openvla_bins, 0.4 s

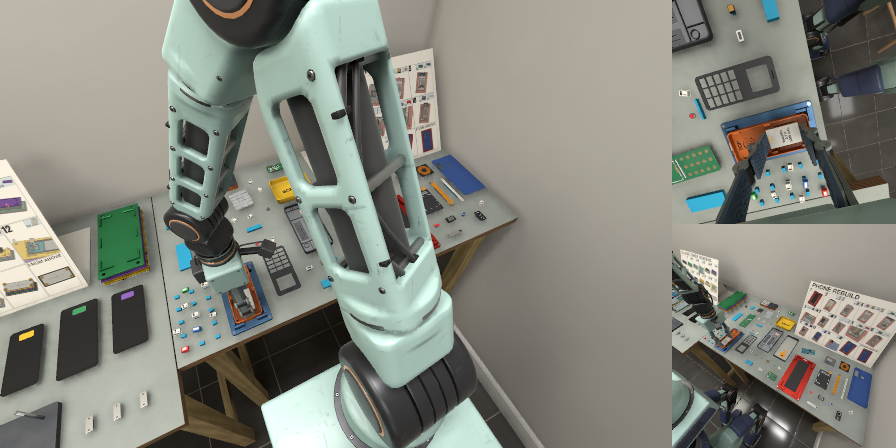R -199 157 669, 0 62 79, 43 71 -56, 52. Base. Camera 660, 0 -62 -78

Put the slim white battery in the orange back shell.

128 127 127 128 128 128 124 128 128 128
